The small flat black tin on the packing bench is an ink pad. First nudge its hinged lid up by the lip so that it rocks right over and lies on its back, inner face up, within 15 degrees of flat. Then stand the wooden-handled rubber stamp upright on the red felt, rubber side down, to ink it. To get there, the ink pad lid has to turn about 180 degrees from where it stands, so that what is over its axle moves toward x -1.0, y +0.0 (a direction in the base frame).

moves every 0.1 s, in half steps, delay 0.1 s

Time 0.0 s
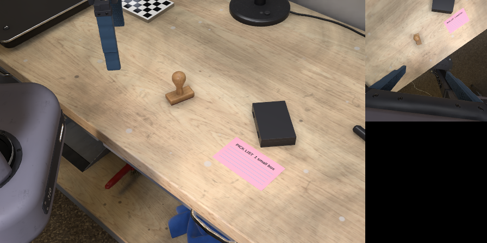C544 R461638443500600500502500400128e432527385

hold
R513504499500494500500
R531508498500484500495
R559514496500468500500
R586522492499454499500
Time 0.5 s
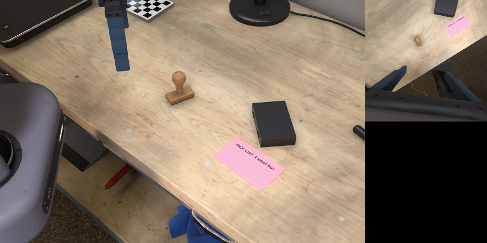C544 R468639443500600500515500401123e435529386

R603528489499446499500
R611530491500442497493
R612530490500440497500
R613528488499440496500
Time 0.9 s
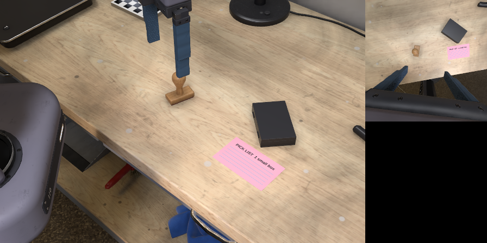C544 R491646440501600500555499416116e448535392

R615528490499440496500
R615530490499440496492
R613530488499438496500
R613530491499438496496
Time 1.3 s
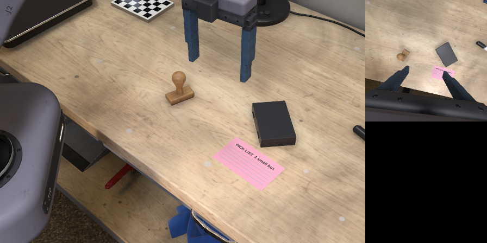C544 R516652438502600499586498450108e462546395

R606538492500442497500
R598550492500444497500
R578564495499448496500
R552578497499458496500
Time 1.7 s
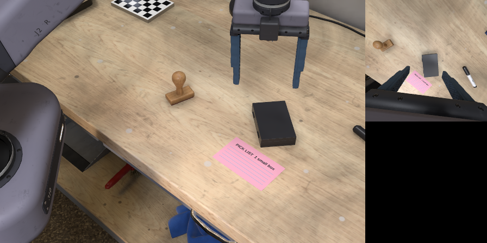C544 R537663436503600500599497490104e476562398

R530576499500470497500
R511558500500482497500
R503534503500492497500
hold
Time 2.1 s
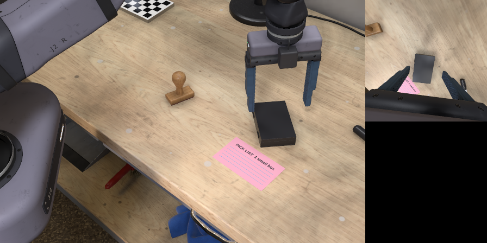C544 R541676436504600500600496505104e480572399

hold
R500500500
R500500500500500500489
R496506496
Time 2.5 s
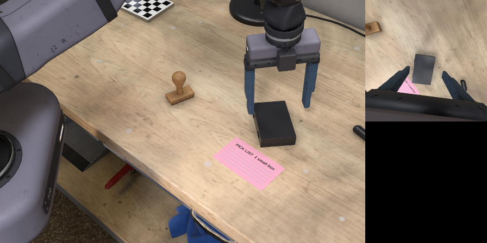C544 R541676436504600500600496506095e480572399

R489516491500502500491
R487524490
R493528496500502500496
R499530499
